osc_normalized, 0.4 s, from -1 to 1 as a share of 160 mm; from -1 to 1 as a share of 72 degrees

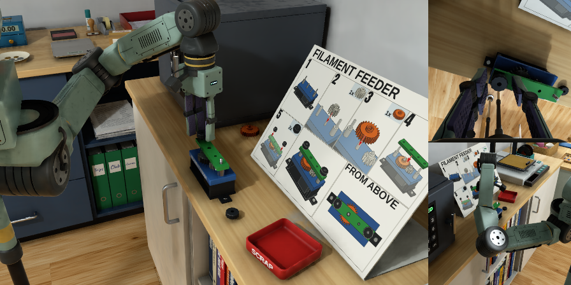R 577 67 964, 1 -3 -100, 39 -92 3, 38. Base. Camera 343 -724 1405, 27 82 -50, 95 -31 0

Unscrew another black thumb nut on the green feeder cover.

[0.000, 0.000, 0.000, 0.000, 0.000, 0.000, 1.00, 0.000, 0.000, 0.000]
